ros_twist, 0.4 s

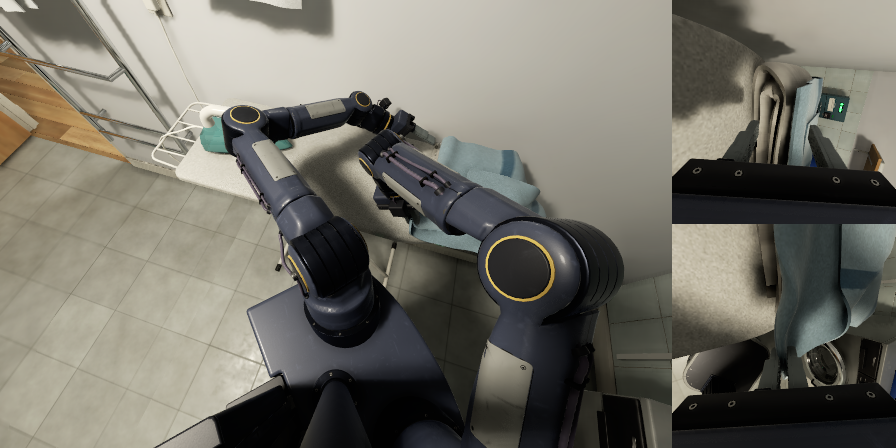R 307 244 994, 34 -33 -88, 62 -62 48, 8. L 482 438 966, 68 -61 -41, 29 -29 91, 62. Camera 1 59 1584, 20 39 -90, 89 -46 0

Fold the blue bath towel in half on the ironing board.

right_twist: {linear: {x: -0.019, y: -0.001, z: -0.001}, angular: {x: -0.04, y: -0.03, z: 0.00}}
right_gripper: {position: 0.006}
left_twist: {linear: {x: -0.010, y: -0.005, z: 0.000}, angular: {x: 0.00, y: 0.00, z: 0.00}}
left_gripper: {position: 0.062}
